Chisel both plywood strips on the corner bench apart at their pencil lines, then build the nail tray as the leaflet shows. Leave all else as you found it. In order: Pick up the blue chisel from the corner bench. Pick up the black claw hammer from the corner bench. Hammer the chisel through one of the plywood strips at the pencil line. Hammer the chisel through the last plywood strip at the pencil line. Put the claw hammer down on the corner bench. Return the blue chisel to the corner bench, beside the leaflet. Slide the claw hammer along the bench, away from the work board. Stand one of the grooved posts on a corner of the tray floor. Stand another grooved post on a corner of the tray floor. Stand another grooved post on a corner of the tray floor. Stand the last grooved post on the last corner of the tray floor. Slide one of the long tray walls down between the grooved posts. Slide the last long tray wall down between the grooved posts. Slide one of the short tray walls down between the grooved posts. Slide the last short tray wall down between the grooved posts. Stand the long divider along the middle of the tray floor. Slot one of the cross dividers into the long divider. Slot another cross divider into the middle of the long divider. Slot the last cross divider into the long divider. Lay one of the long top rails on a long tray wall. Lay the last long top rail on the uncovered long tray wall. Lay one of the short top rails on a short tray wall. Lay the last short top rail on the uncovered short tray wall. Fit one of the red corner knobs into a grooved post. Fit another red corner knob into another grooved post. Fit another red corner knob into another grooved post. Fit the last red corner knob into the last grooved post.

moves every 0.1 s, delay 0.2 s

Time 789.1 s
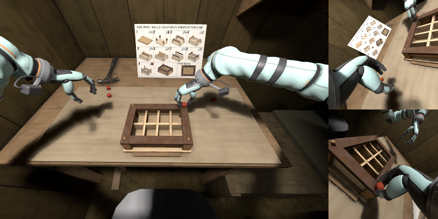C551 R521590326500600500400500502013t512525604i520551605m505550605e604543286 L432571320500600500448500415040t513487605i518434606m503435605e376571260 E501542

hold
hold
hold
Lt500501500i500499500
Lt500506501i500493501m501496501
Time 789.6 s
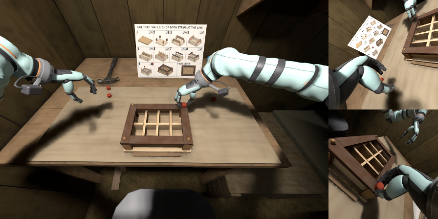C551 R521591326500600500400500502013t512525604i520551605m505550605e604543286 L432571320500600500448500415040t513487605i518434606m503435605e376571260 E501542

Lt500514501i501488501m501488502
Lt500520499i501481499m502481501
Lt500518498i502483498m502480499
hold
hold
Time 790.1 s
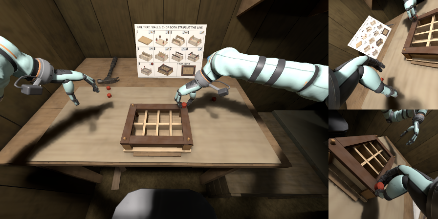C551 R521591326500600500400500502013t512525604i520551605m505550605e604543286 L432571320500600500448500415076t513505605i519416606m505417607e376571261 E501542

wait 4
R501499499
Rt504516495i498489496
hold
hold
R501499499
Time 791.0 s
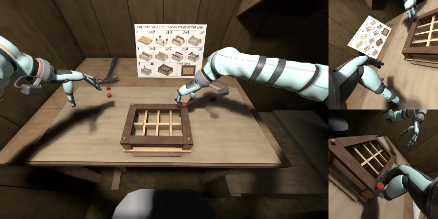C551 R521591326500600500400500502013t512525604i521551605m505550605e604543286 L432571320500600500448500415081t512511603i520411604m505411605e376571260 E501542

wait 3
R501500499t503513496i498491497m500495498 L500503505500502500500t500493501i500504501m500502500
R501501498t501505499i499497499m500498499 L498509513500505500500t500488501i500510501m500508500
Rt500499500i500501500m500501500 L496517524500509500500t500484501i500514501m500512500
R501500499t500499500 L494524534501512500500t500487500i500512500m500512500e523529518
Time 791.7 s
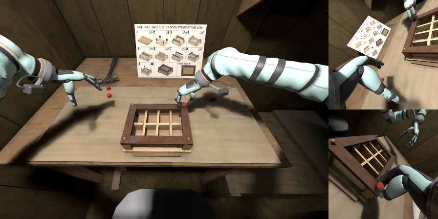C551 R522591326500600500400500502014t512524604i521552605m506550605e604543286 L431574324500600500443500418073t513502604i520418606m505415605e377574262 E501542

R501495500t500498500i500502500m500502500 L493528540501514500500t500488500i500510500m500512500e529529522
R502488500t500498500i500502500m500503500 L493530542501515501500t500493500i500511500m500512500e531523524
R509480501500501500500t500495500i500505500m500507500 L493530542501515501500t500495500i500499500m500502500e532515525
R519476502500502500500t501493500i500508500m500509500 L493530541501515501500t500491500i500501500m500501500e532509527
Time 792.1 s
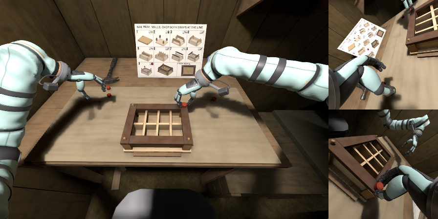C551 R522589326500600500400500502019t512522604i521554605m506552605e604542285 L428586339501600499429500430048t513490604i520430606m505428605e388584270 E501542

R533477506500504500500t501495500i499507500 L493529540501514501500t500498500i500503500m500502500e532501528
R544480509500506500500t500498500i499504500 L494527537502513501500t500499500i500504500m500505500
R550482511500506500500 L497518527502510501500i500504500m500505500
R551484511499506500500 L499511516501506501500t500498500m500501500
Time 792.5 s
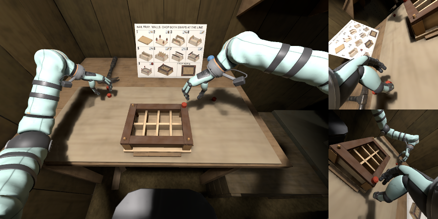C551 R535580329500600500400500508032t513517604i520562605m506561605e611538279 L425599357501600499415500447041t513486604i520433606m505431605e402585282 E501542

R549484510499506500500 L499504507501503501500t501491499i499505499m500503499
R544485509500506500500 Lt501500500i500501500m500502500
R533488507500505499500 L499498499t500502500
R521493504500503499500
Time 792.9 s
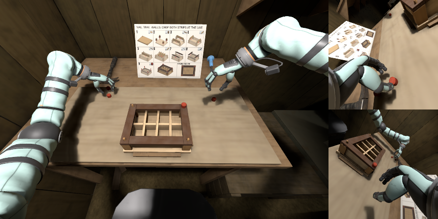C551 R556573334499600500401499517032t512517604i520562605m506561605e618536270 L424603362500600499412500452033t513481604i520437605m505435605e405583285 E501542

R510496502
hold
hold
hold
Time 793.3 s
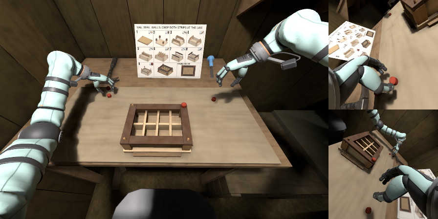C551 R562572335500600500402500519032t512517604i520562605m506561605e619535269 L424603362500600500412500452037t513485604i520436606m505435605e405583285 E501542

hold
hold
hold
R499499499
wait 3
L499507499501498500500
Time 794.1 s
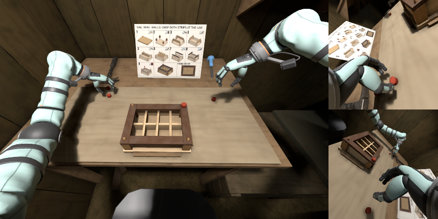C551 R562572335500600500402500519032t512517604i520562605m506561605e619535269 L424603362500600500412500452037t513485604i520436606m505435605e405583285 E501542

L499516498501496500500
L499516498500497500500
L499512499
L500506499
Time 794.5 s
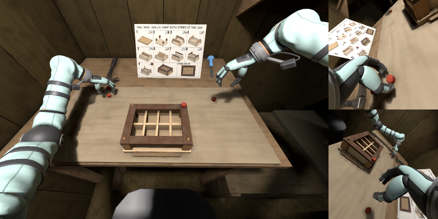C551 R562572335500600500402500519032t512517604i520562605m506561605e619535269 L424608362500600500414500449037t513485604i520436606m505435605e405586283 E501542

hold
hold
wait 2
Lt500495500i500506500m500505500
hold
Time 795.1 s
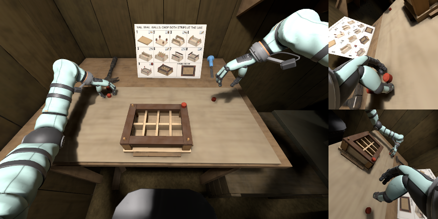C551 R562572335500600500402500519032t512517604i520562605m506561605e619535269 L424610362500600500414500449037t513485604i520436606m505435605e405587283 E501542

Li500506500m500505500
Lt500496500i500507500m500505500
Lt500496500i500507500m500505500
Lt500496500i500507499m500505500
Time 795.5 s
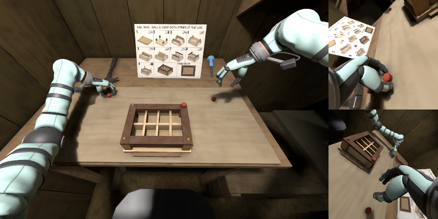C551 R562572335500600500402500519032t512517604i520562605m506561605e619535269 L424610362500600500414500449025t513480604i520444606m505442605e405587283 E501542

Lt500496500i500507499m500505500
Lt500496500i500506500m500505500
Lt500501500i500501500m500505500
Lm500505500
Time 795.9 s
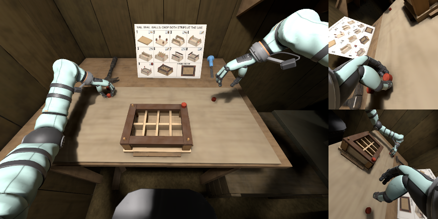C551 R562572335500600500402500519032t512517604i520562605m506561605e619535269 L424610362500600500414500449017t513478605i521449606m505447605e405587283 E501542

Lt500495499i499504499m500501499
Lt501489498i499506499m500501499
hold
Lm500502499
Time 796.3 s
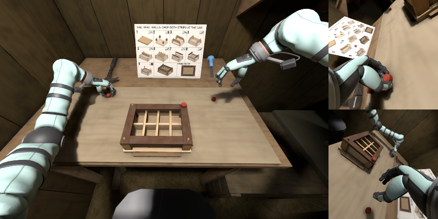C551 R562572335500600500402500519032t512517604i520562605m506561605e619535269 L424610362500600500414500449016t513478605i521450606m505449605e405587283 E501542

Li499506498m500503499
L500495498m500504498
L500488498
L503480496500501500500t501491498
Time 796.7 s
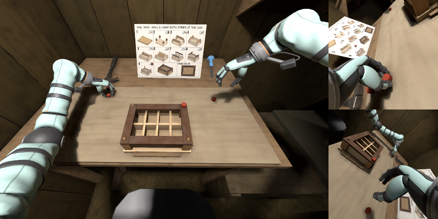C551 R562572335500600500402500519032t512517604i520562605m506561605e619535269 L424610362500600500414500449015t512477605i521451606m506449605e405587283 E501542

L509472492500503500500
L517470484500506500500t501490498
L527473476500510500500t501489497i498506498
L534477471500513500500
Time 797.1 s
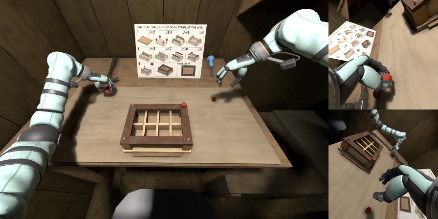C551 R562572335500600500402500519032t512517604i520562605m506561605e619535269 L428599359500600501412500453015t512477605i521451606m506449605e403584283 E501542

L536480469499513499500t502489497e501501500
L536480469499514499500e502499502
L537480469499514499500e501496504
L537481469499514499500e502494506
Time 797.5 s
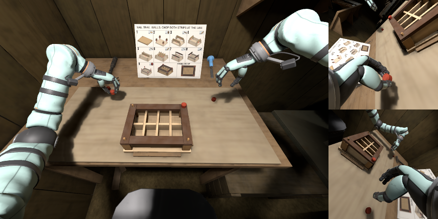C551 R562572335500600500402500519032t512517604i520562605m506561605e619536269 L443591346499600501404500471015t512477605i520451606m506449605e402585283 E501542

L537481469499514499500e504492507
L536483469499514499500e506492508
L533487471499513499500e508495508
L526495477499510499500e509500506
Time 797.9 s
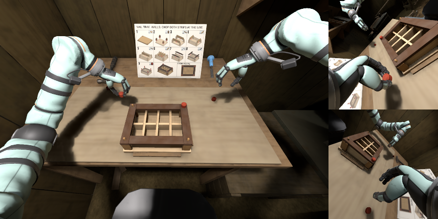C551 R562572335500600500402500519032t512517604i520562605m506561605e619535269 L461582331499600501400500494015t513477605i520450606m506449605e403581285 E501542

L517504486499506499500e508506502
L508508492499503499500e506509499
L502507496
R499498498 L500504499
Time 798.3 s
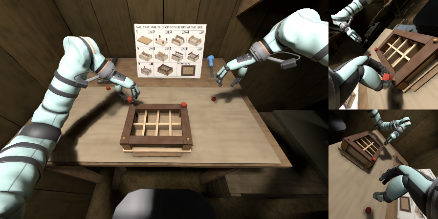C551 R562572335500600500402500519032t512517604i520562605m506561605e618535269 L467584326500600500400500501015t513477605i520450606m506449605e405583285 E501542

hold
hold
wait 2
L500501498
L500503498
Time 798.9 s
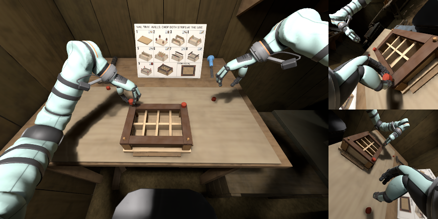C551 R562572335500600500402500519032t512517604i520562605m506561605e619535269 L467585326500600500400500501015t513477605i520450606m506449605e406584285 E501542

L500503499500501501500
L500502499
L499501499501500500500
L499501499
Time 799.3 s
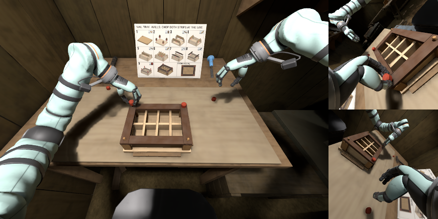C551 R562572335500600500402500519032t512517604i520562605m506561605e619535269 L467587326499600500400499502015t513477605i520450606m506449605e406585285 E501542

L499501499
L500501499t502489497i498507497
L500501499
L499501499
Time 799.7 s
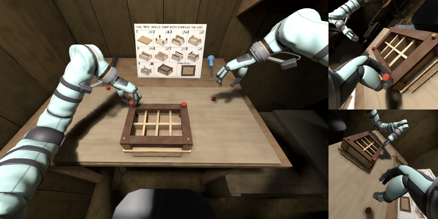C551 R562572335500600500402500519032t512517604i520562605m506561605e619535269 L467588326500600501400500502015t513477605i520450606m506449605e406586284 E501542

hold
hold
hold
L500496499
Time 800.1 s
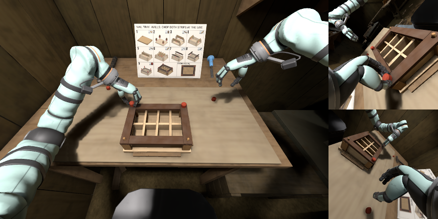C551 R562572335500600500402500519032t512517604i520562605m506561605e619535269 L467589326500600501400500502015t513477604i520450606m506449605e406586284 E501542

L500494499
L500494499
L500494499
L499495498
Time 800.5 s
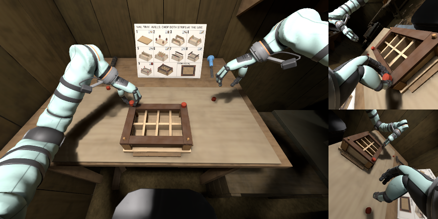C551 R562572335500600500402500519032t512517604i520562605m506561605e619535269 L467587326500600501400500502015t513477604i520450606m506449605e406585284 E501542

hold
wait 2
L500499499
L500499499499500500500
L500500499
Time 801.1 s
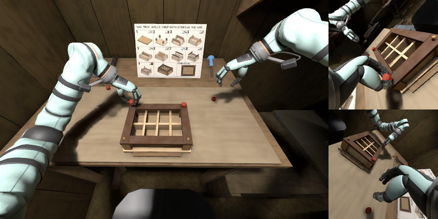C551 R562572335500600500402500519032t512517604i520562605m506561605e619535269 L467587326500600501400500502015t513477604i520450606m506449605e405585285 E501542

L499501499
L499502499
L500501499
L500501499
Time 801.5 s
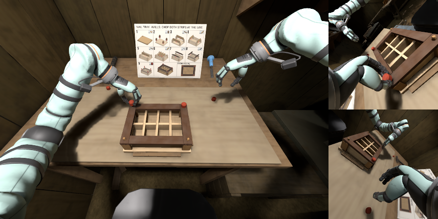C551 R562572335500600500402500519032t512517604i520562605m506561605e619535269 L467588326500600500400500502015t513477604i520450606m506449605e405585284 E501542

L499501499
L499501499
hold
hold
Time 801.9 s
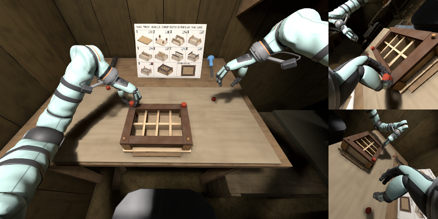C551 R562572335500600500402500519032t512517604i520562605m506561605e619535269 L467589326500600500400500502015t513477604i520450606m506449605e406586284 E501542

hold
L500501499t502485496i499510497m499506498
L499504499501500499500t502482494i499511496m499507497
L499504499i498511496
L499502499t502481494
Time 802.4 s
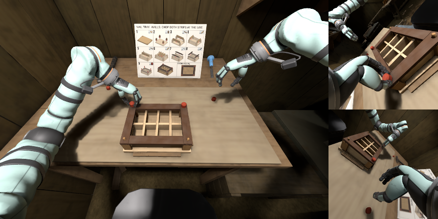C551 R562572335500600500402500519032t512517604i520562605m506561605e619535269 L467590326500600500400500502014t513476604i521451606m505449605e406587283 E501542

L500502499
L500502499
L499502499
Le504504500
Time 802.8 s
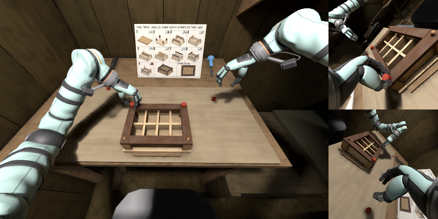C551 R562572335500600500402500519032t512517604i520562605m506561605e619535269 L467591326501600500400501502013t512476604i520451605m505449605e406588283 E501542

hold
hold
L499499499
hold
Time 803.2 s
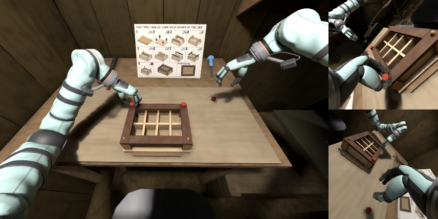C551 R562572335500600500402500519032t512517604i520562605m506561605e618535269 L467591326501600500400501502013t512476604i520451605m505449605e406588283 E501542

hold
hold
L499499499
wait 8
R500504502500502500500t500497500i500503500m500503500 L500500499t501490497i499506498m500503499
R502511507500504500500 L500502500t500499500i500501500m500501500
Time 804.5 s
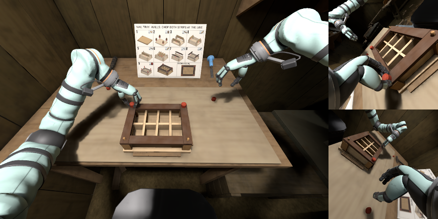C551 R562572335500600500402500519032t512517604i520562605m506561605e618535269 L467590326501600500400501502013t512476604i520451605m505449605e406588283 E501542

R504522513500507500500 Lt500501500i500499500m500499500
R506531519500510500500 Lt500501500i500498500m500498500
R507537522500512500500 L499496500t500501500i500497500m500498500
R508540524501514500500 L498490499500499500500t500502500i500496500m500497500
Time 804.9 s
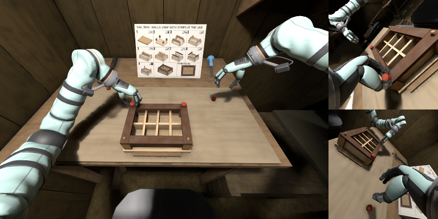C551 R563579340500600499404500527037t512514604i520564605m506564605e618540272 L467591327501600501400501502016t512478605i520451605m505448605e407589283 E501542

R508538523501513500500 L495483498500497500500t500508500i501488500m500492500
R507534519501512500500 L488477496500494500500i500487499
R504525513501509499500 L478478494500490500500t500503500i499490500
R502515508501506499500e495506506 L470482492500486500500i499497500m500497500e477491488
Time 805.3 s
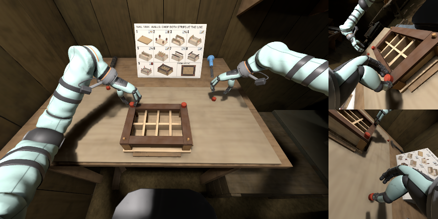C551 R567598351499600499412500547038t512514604i520565605m506564605e616548274 L464585326500600500400500497030t512484605i521440605m505441605e403584283 E501542

R500506504e496502504 L465485491499484500500i499501500e475494483
R500500501501501500500 L463486492499482500500i500502500e474492480
L464486492500482501500e474490479
L465487492500483501500e476490479
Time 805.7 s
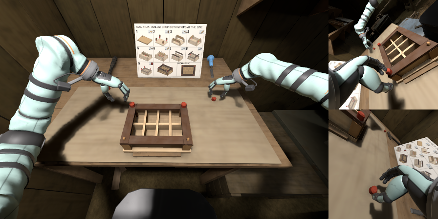C551 R568603353500600499414500551038t512514604i520565605m506564605e615549276 L452579323500600500403500477033t512484605i520437605m505438605e391580276 E501542

L466487492499483500500e478490479
L469488493499484500500
L477491495500489501500
L485494496500493501500
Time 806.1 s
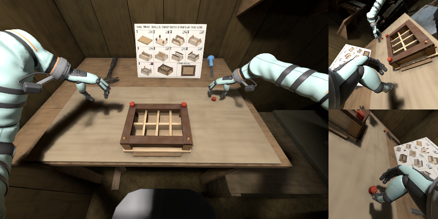C551 R568603354500600500414500552038t512514604i520565605m506564605e615549276 L436573320500600500414500449033t512484605i520438605m505438605e381575266 E501542

L493496498
L499498499
hold
hold
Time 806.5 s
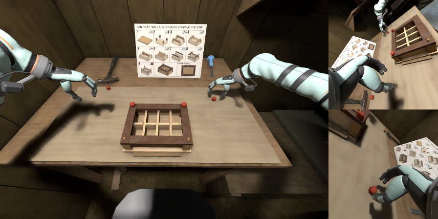C551 R568603354500600500414500552038t512514604i520565605m506564605e615549276 L431571320500600500417500444033t512484605i520438605m505438605e378574264 E501542

hold
R500508498501501500500
R500516498501502500500
R500516499
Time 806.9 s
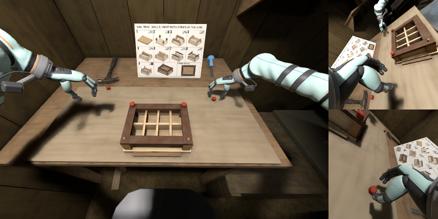C551 R568605353500600500415500552038t512514604i520565605m506564605e615550276 L432571320499600500417499444033t512484605i520438605m505438605e378574264 E501542

R500512499
R500506499
hold
hold
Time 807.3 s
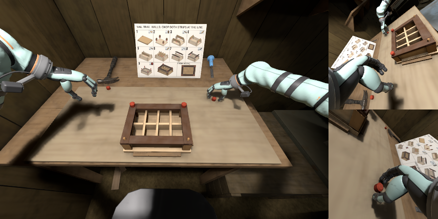C551 R568610354500600500415500553038t512514604i520565605m506564605e615553276 L432571320499600500417499444033t512484605i520438605m505438605e378574263 E501542

Rt500504500i500497500m500497500
Rt500506500i500495500m500495500
R500499499
Rt500505500i500495500m500495500
Rt500504500i500495500m500495500
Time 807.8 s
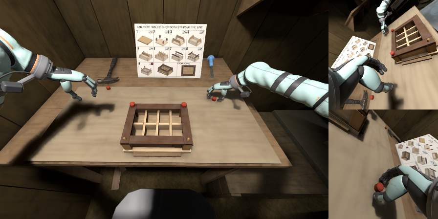C551 R568610354500600501415500553029t512519605i520561605m506560605e615553276 L432571320499600500417499444033t512484605i520438605m505438605e378574264 E501542

Rt500504500i500495500m500495500
Rt500504500i500495500m500495500
Rt500504500i500495500m500495500
Rt500504500i500495500m500495500
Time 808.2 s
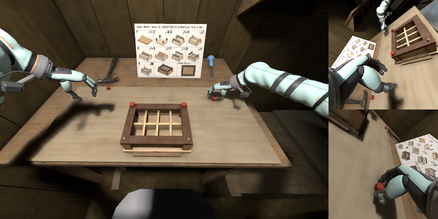C551 R568610354500600501415500553019t513523605i520555605m506555605e615553276 L432571320499600500417499444033t512484605i520438605m505438605e378574263 E501542

Rt500502500i500499500m500499500
Rt501507498i499498499m500498499
Rt501511497i499497499m500497498
hold
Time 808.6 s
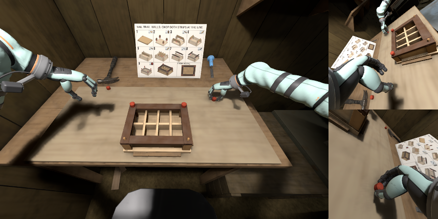C551 R568610354500600501415500553017t513523605i520553606m506553606e615553276 L432571320499600500417499444033t512484605i520438605m505438605e378574264 E501542

Rt501510497i499494498m499494498
hold
hold
R500491499m500495498
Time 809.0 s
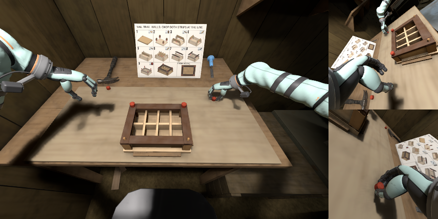C551 R568610354500600501415500553015t513525604i520553605m505552605e615553276 L432571320499600500417499444033t512484605i520438605m505438605e378574264 E501542

R499483498
R495476491500499500500
R490471483500497500500
R482474474500494500500
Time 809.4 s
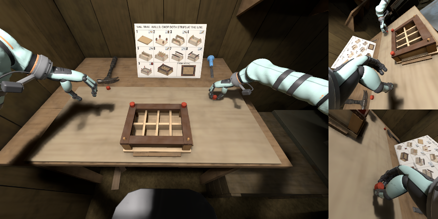C551 R567604352500600501415500553014t513525604i520553605m505552605e616550275 L432571319499600500417499444033t512484605i520438605m505438605e378574263 E501542

R476480465499492500500e507484490
R473483460499490500500
R471485458499490500500
R470485458499490500500
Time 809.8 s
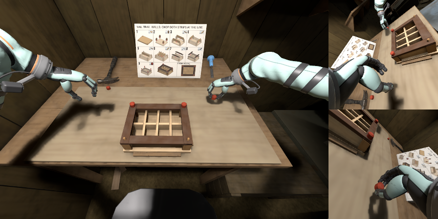C551 R558595339500600501410500543014t513525604i520553605m505552605e619543270 L432571320499600500417499444033t512484605i520438605m505438605e378574264 E501542

R470485458499490501500
R471485458499490501500t500510498
R471486457499490500500
R471486457499490500500
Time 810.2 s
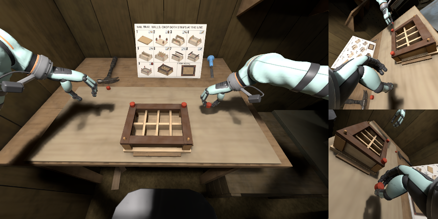C551 R543589319500600501404500528015t513525604i520553605m505552605e621539267 L432571320499600500417499444033t512484605i520438605m505438605e378574264 E501542

R471485458499490501500
R471485458499490501500e493490507
R471486458499490500500
R472490460499491500500
